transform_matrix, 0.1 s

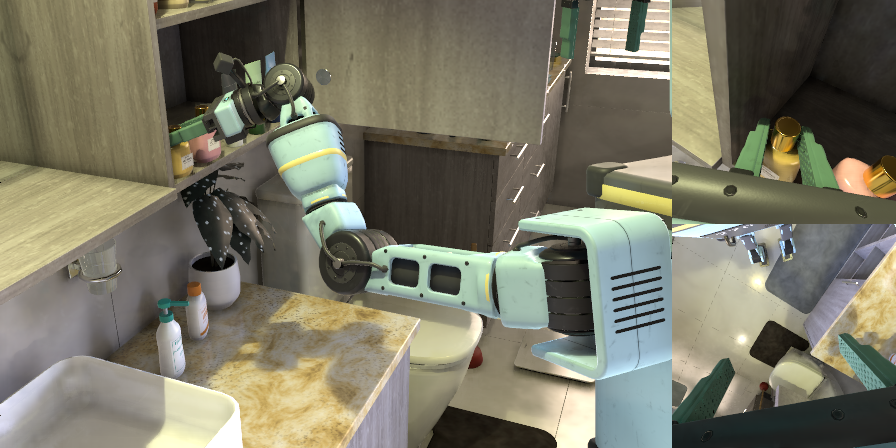R 298 24 1470, 0 0 -100, 0 100 0, 110. L 590 633 1326, 36 86 -36, 92 -39 0, 30. Camera -615 802 1690, 85 -32 -41, -36 -93 -2
right matrix: -1.000 0.001 0.001 0.298 0.001 1.000 0.001 0.024 -0.001 0.001 -1.000 1.470; gripper: 0.110
left matrix: 0.136 0.922 0.363 0.590 0.335 -0.388 0.859 0.633 0.932 0.005 -0.361 1.326; gripper: 0.030

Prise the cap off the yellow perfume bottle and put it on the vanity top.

left matrix: 0.135 0.922 0.364 0.591 0.335 -0.388 0.859 0.634 0.933 0.006 -0.361 1.325; gripper: 0.000
